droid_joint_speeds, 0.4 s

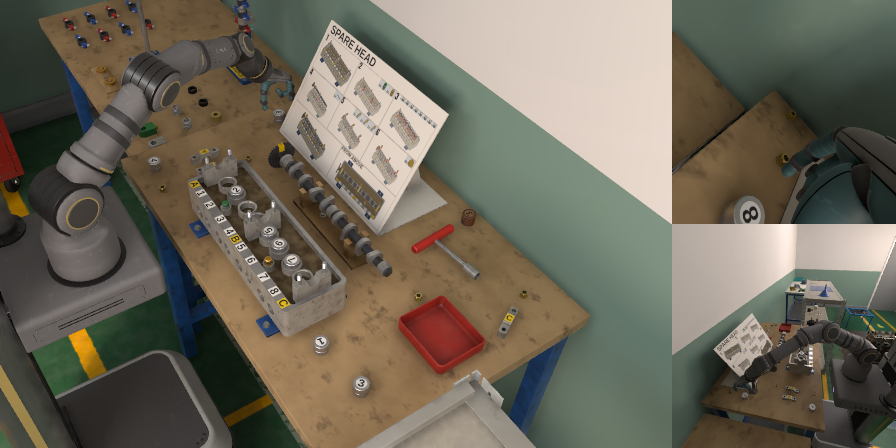R joints -15 52 21 65 -51 39 56, 629 247 58, 0 0 -100, 100 1 0, 42, tips 13 2 104, 13 77 105, 5 37 62. Torso joints 488. Base. Camera -42 -1031 1101, 39 58 -72, 84 -54 2

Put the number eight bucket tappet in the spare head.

[-0.03, 0.07, -0.06, 0.02, -0.04, -0.09, 0.07, 0.60, -0.001, 0.024, 0.000, 0.000, -0.021, 0.000, 0.000, 0.000, 0.000, 0.000, 0.000, 0.000, 0.000]
